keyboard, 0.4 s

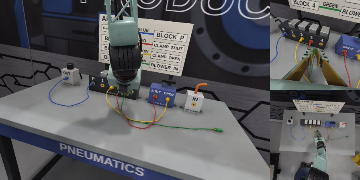R -16 300 699, 2 66 75, 100 2 -4, 13. Camera 1241, 4 38 92, 99 -11 0

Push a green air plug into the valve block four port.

> d14 f7 w9 e10 x13
